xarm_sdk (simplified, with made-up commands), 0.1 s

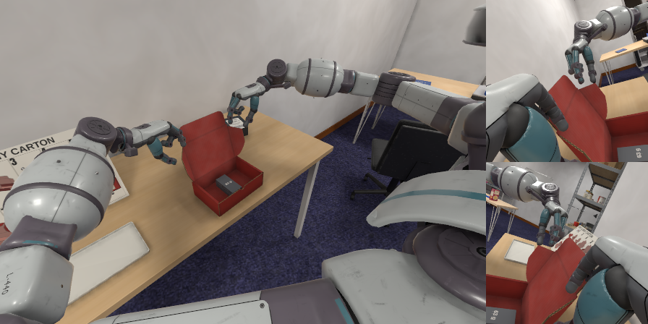R 791 -32 1046, -8 44 -89, 26 88 41, 29, tips 22 25 153, 22 93 155, 9 55 93. L 759 252 1043, 1 -46 -89, -44 80 -41, 29, tips 22 -25 153, 22 -94 155, 9 -54 93. Base. Camera 144 453 1480, 62 -48 -62, -62 -78 -1
right.set_servo_cartesian([790.9, -31.7, 1046.1, 155.4, -10.9, 168.5])
right.set_gripper_position(208)
right.move_thumb(22.3, 24.6, 152.9)
right.move_index(21.9, 93.3, 154.6)
right.move_middle(8.9, 54.8, 93.5)
left.set_servo_cartesian([759.2, 251.7, 1043.4, -155.0, -11.0, -156.3])
left.set_gripper_position(207)
left.move_thumb(22.2, -24.5, 153.3)
left.move_index(21.9, -93.5, 154.7)
left.move_middle(8.6, -54.2, 93.0)
base.move(0.0, 0.0, 0.0)

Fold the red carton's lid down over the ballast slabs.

right.set_servo_cartesian([802.3, -43.1, 1042.3, 157.8, -17.9, 161.4])
right.set_gripper_position(221)
right.move_thumb(22.0, 22.6, 152.8)
right.move_index(21.9, 93.1, 154.6)
left.set_servo_cartesian([766.7, 265.0, 1040.6, -157.5, -18.1, -149.2])
left.set_gripper_position(218)
left.move_thumb(21.4, -22.5, 153.3)
left.move_index(22.0, -93.2, 154.4)
left.move_middle(7.8, -54.3, 92.9)
base.move(0.1, 0.0, 0.0)
